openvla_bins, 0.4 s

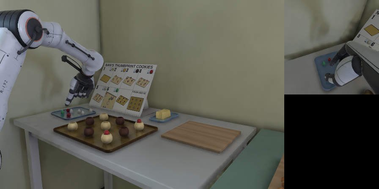R -377 33 1173, -48 86 13, -8 -20 98, 16, tips 21 40 177, 21 93 178, 9 62 105, -14 57 93, -30 55 84. Base. Camera 343, -1 -98 -19

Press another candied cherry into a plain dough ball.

126 143 128 128 127 129 28 128 128 128 128 128 128 128 128 128 128 128 128 128 128 128 128 128 128
